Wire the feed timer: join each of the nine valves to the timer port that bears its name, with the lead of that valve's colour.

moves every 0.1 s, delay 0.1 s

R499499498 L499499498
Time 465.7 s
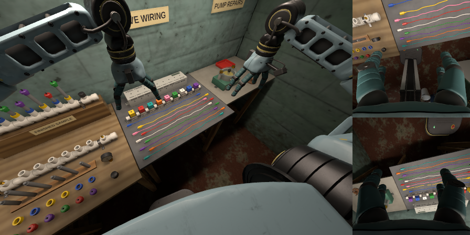C553 R570576343500600500406500466112t519434631i519566631m481566631r481434631e613542283 L466568319500600500594500535112t519566631i519434631m481434631r481566631e411529268 E480553

E510498
E534493
E561487
E575484
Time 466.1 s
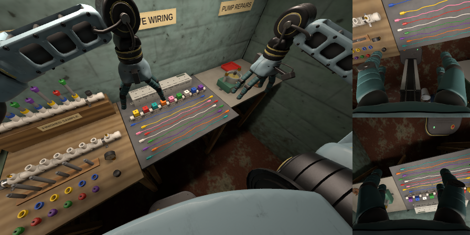C552 R582576334500600500403500477112t519434631i519566631m481566631r481434631e618542269 L477568321500600500597500524112t519566631i519434631m481434631r481566631e416530277 E487551

L499500499 E567486
hold
hold
hold
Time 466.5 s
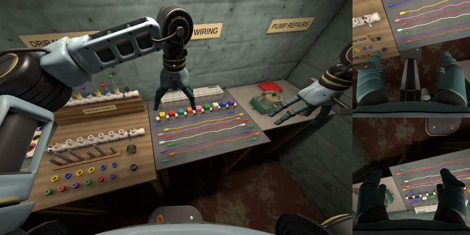C549 R604578312500600500400500499112t519434631i519566631m481566631r481434631e625543241 L499570323500600500600500501112t519566631i519434631m481434631r481566631e430531294 E500549

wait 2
R499499499
hold
B501499500
B504493502
B508485506
